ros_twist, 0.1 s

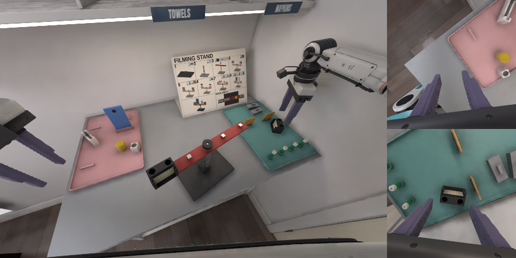R 569 -444 961, -4 -10 -99, 96 -28 -1, 80. L 300 340 1057, 0 0 -100, 98 -19 0, 45. Base. Head -3 48. Camera 149 -4 1355, 67 -3 -74, -5 -100 0

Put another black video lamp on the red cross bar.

right_twist: {linear: {x: 0.013, y: -0.028, z: -0.041}, angular: {x: 0.00, y: 0.00, z: 0.00}}
right_gripper: {position: 0.080}
left_twist: {linear: {x: 0.000, y: 0.000, z: 0.000}, angular: {x: 0.00, y: 0.00, z: 0.00}}
left_gripper: {position: 0.045}
cmd_vel: {linear: {x: 0.000, y: 0.000}, angular: {z: 0.00}}
head: {pan: 0.00, tilt: 0.00}
